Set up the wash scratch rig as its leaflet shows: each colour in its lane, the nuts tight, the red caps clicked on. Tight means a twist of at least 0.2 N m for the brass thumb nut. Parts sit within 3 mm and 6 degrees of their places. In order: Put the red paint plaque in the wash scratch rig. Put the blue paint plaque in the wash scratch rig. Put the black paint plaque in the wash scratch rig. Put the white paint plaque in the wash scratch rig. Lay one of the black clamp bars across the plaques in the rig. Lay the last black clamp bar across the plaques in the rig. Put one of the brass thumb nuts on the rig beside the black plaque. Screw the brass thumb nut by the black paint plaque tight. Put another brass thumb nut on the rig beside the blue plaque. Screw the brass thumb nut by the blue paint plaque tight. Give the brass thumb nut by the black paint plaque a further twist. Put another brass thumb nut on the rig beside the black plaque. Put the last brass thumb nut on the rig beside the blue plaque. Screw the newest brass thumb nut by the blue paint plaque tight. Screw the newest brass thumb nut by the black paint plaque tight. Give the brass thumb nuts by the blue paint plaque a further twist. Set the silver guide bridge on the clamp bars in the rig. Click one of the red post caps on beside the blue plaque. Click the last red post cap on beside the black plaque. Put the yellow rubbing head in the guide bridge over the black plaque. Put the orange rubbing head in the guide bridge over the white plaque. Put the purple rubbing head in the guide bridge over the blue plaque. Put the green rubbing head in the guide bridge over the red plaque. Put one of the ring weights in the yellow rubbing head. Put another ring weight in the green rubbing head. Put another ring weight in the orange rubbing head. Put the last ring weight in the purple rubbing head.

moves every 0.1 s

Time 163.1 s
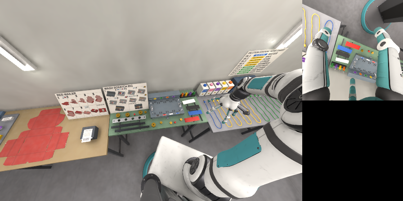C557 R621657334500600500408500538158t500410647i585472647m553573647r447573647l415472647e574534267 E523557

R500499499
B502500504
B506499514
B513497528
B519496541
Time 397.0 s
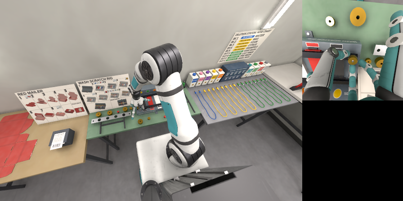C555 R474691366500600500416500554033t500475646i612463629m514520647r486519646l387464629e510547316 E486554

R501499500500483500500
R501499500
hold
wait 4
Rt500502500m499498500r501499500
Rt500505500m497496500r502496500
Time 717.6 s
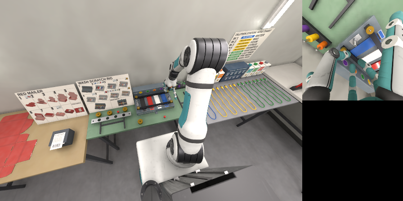C555 R540673404494599509401495484028t500478646i612463630m514518646r487518646l387463629e541544321 E486554

R499498497499494501500t500494500m503505500r497505500
R499498496498488500500t500491500i501500499m505508500r495508500
R498499495497485500500t500489500m506509500r493509500
R497499495497485500500t500489500i502499498m507510500r493510500
R497499495497485501500t500489500i504499496m507510500r493510500
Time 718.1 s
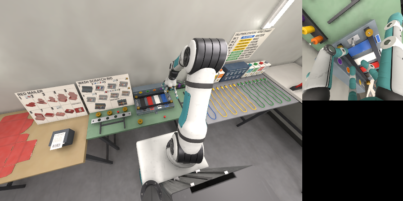C555 R539672402492600504407494464051t500466646i610464631m520527646r480527646l387463629e541545322 E486554

R497499496496485501500t500489500i503499497m507510500r493510500
R497500496496486500500t500488500m507510500r493510500
R497500496497485500500t500488500i503499497m507510500r493510500
R497499495497485501500t500488500m507510500r493510500
R497499495497485501500t500489500m507510500r493510500
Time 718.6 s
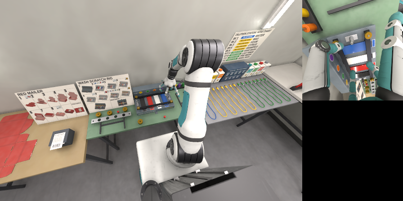C555 R537672400491599495421490440086t500448646i611464631m530541646r470541646l387463629e541546324 E486554

R497499495497485500500t500489500m507510500r493510500
R497500496497485500500t500489500m507510500r493510500
R497500496497486500500t500488500m507510500r493510500
R496499495496486500500t500488500m507510500r493510500
R496498495497485501500t500489500m507510500r493510500
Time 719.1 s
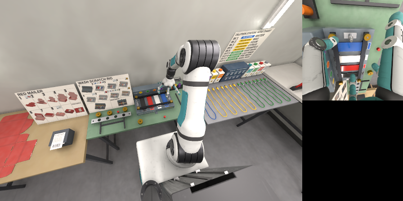C555 R535672398494599486440485421122t500431647i611464631m540556646r460556647l387463629e539548326 E486554

R497498496497485501500t500489500m507510500r493509500
R498499497497485500500t500489500m507509500r493509500
R498501497497485500500t500490500m507509500r493509500
R497501497496485500500t500493501m506508500r493509500
R497501497496486500500t500493500
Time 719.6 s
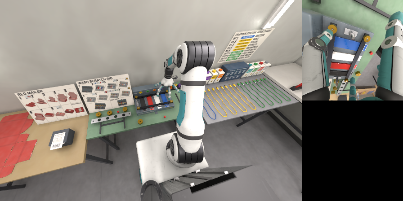C555 R533673396499598479465480408157t500414647i612464630m551570647r449571647l387463629e538549328 E486554

R497500498497486501500r498502500
R498502498497486501500
R497512500498490500500
R496521503499495500500
R498523503
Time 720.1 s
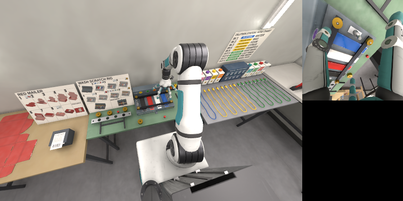C555 R531678396503597474485475404158t500410647i612464630m553573647r447573647l387463629e535554333 E486554

R500520501
R500514499
R500509499
R500504499
R501501499
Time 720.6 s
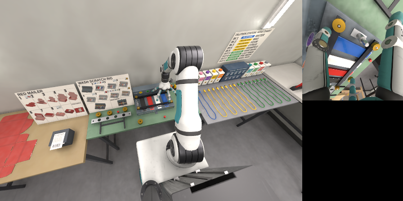C555 R531685396503597474485475404158t500410647i612464630m553573647r447573647l387463629e535557336 E486554

hold
hold
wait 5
R504499500
R507498500
R507498499
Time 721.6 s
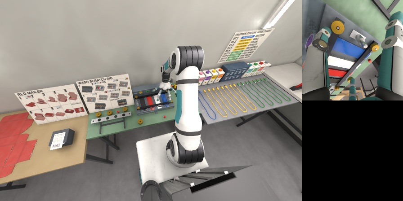C555 R532685397503597474485475404158t500410647i612464630m553573647r447573647l387463629e536557336 E486554

R506499500
R506499501
R507498502
R508499502t500501500
R508500502
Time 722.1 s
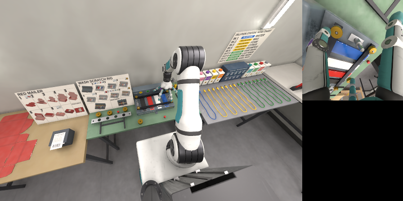C555 R535685398502597474486475404158t500409646i612464630m553573647r447573647l387463629e537557336 E486554

R508499501
R508499499
R507500498t500503501
R506500497
R506500496
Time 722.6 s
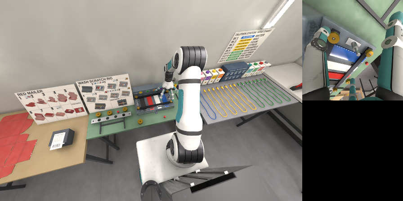C555 R538685398503597475485475404158t500408645i612464630m553573647r447573647l387463629e539557337 E486554

R506500495t500505502
R505499494
R504499493t500506502
R502498493t500507503
R501498492499500500500
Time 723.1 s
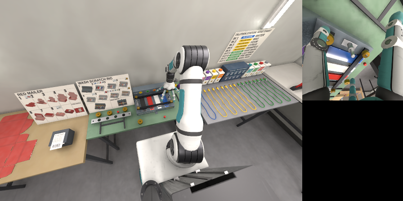C555 R541685396503597475485476404158t500407645i612464630m553573647r447573647l387463629e539556335 E486554

R500499492t500508503
R500499492t500510504
R498499492
R496499492t500511504
R495500493
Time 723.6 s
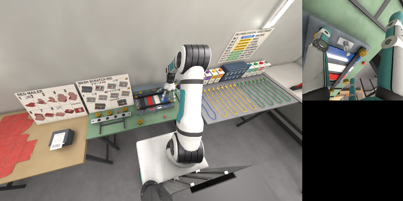C555 R541685393503597474483475405158t500411647i612464630m553573647r447573647l387463629e539555334 E486554

R493500494
R492500495t500503501
R492499497t500499500
R493499498t500497499
R494499498t500495498
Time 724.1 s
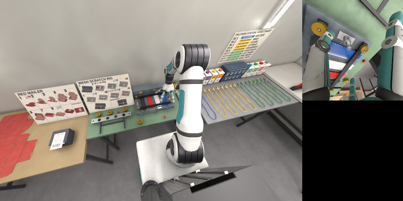C555 R538685391503596474484475405158t500418650i612464630m553573647r447573647l387463629e538554333 E486554

R495499499t500493497
R495499500t500492497
R495499502t500492497
R495499503t500491497
R496499504t500490496
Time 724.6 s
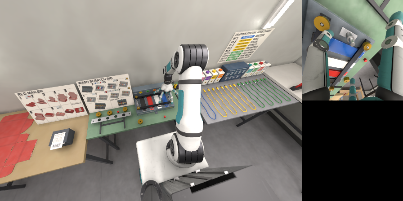C555 R535685391503596473485474405158t500416648i612464630m553573647r447573647l387463629e537554334 E486554

R497499506t500489496
R498499507
R499499508t500487495
R501499508t500486494
R502499506t500486494
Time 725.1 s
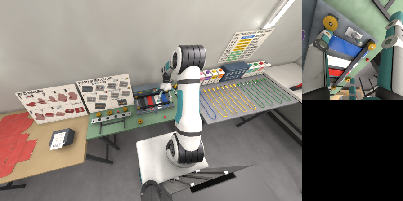C555 R533685394503596473486474404158t500413647i612464630m553573647r447573647l387463629e537556335 E486554

R503499504
R503499501
Rt500499500
Rt500502501
Rt500504502
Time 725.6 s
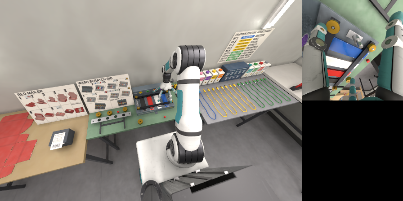C555 R533685395503597474486475404158t500401643i612464630m553573647r447573647l387463629e536556335 E486554

R502499502t500506503
R503499504t500507503
R504500504t500507503
R506500504t500506502
R507500503t500505502
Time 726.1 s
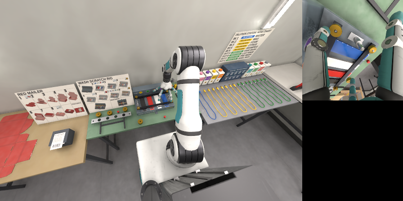C555 R535685397503597474486475404158t500408646i612464630m553573647r447573647l387463629e537557336 E486554

R507500502
R507500501
R508500500
R508500498
R507500497t500504502
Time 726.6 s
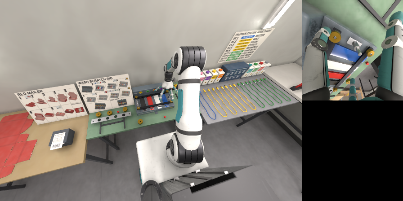C555 R538685398503597474486475404158t500409646i612464630m553573647r447573647l387463629e538558337 E486554

R507500496
R507500495t500505502
R506499494
R504499493t500506502
R503499492
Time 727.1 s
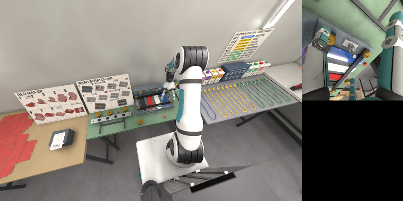C555 R540685397503597474485475404158t500408646i612464630m553573647r447573647l387463629e539557336 E486554

R503500492t500507502
R501500492
R499499491
R498499491t500507503
R497499491
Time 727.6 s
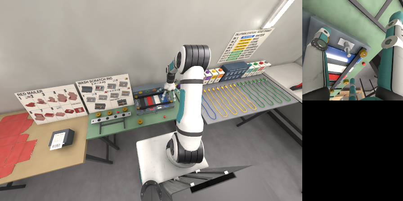C555 R541685393503597474484475405158t500410646i612464630m553573647r447573647l387463629e540555334 E486554

R495499492
R494499494
R494500496t500501500
R493500497t500499499
R492500497t500497499
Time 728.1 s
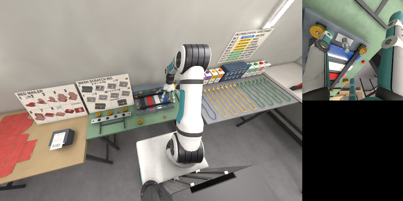C555 R539685391503597474484475405158t500417649i612464630m553573647r447573647l387463629e539554334 E486554

R492500498t500495498
R493499500t500493498
R493498501t500492497
R493499502t500492497
R494499504t500492497
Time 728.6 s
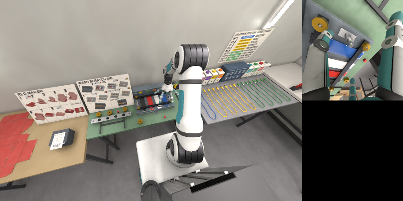C555 R536685391503596473484474405158t500415648i612464630m553573647r447573647l387463629e537554334 E486554

R495499505t500492497
R496499506t500491496
R497500507t500490496
R499500507
R501499507t500488496
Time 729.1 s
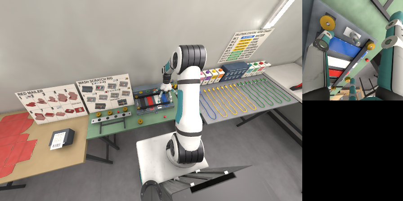C555 R534685393503596473485474405158t500416648i612464630m553573647r447573647l387463629e537556335 E486554

R502499508
R503499508t500488495
R505499507
R504499504
Rt500498499
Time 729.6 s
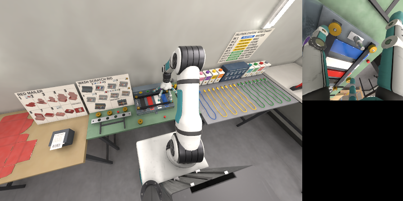C555 R534685396503596474486474404158t500405644i612464630m553573647r447573647l387463629e537557336 E486554

Rt500501501
Rt500503502
R501499499t500505503
R502499501t500506503
R504499502t500506503
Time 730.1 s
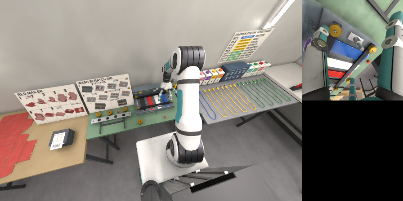C555 R534685397503597474485475404158t500407645i612464630m553573647r447573647l387463629e537557336 E486554

R505499502t500506502
R506499502t500505502
R507499501
R508499500t500504502
R508499499
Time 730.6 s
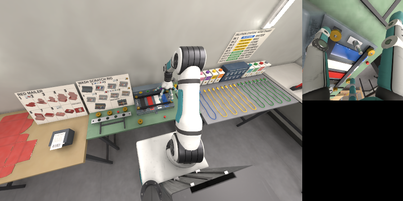C555 R537685398503597474486475404158t500408646i612464630m553573647r447573647l387463629e538558337 E486554

R508500497
R507500496
R506500496
R505500495t500506502
R504500494
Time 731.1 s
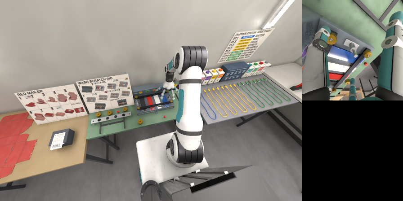C555 R540685397503597475485475404158t500407646i612464630m553573647r447573647l387463629e539557336 E486554

R504500493
R503500492t500507502
R502499491
R500499491t500508503
R499500491
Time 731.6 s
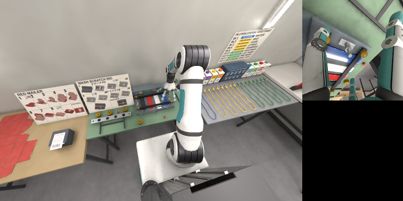C555 R541685394503597474484475404158t500408646i612464630m553573647r447573647l387463629e540556335 E486554

R497500491t500508503
R496500492t500508503
R495499493
R494499494t500502501
R493499496t500501500
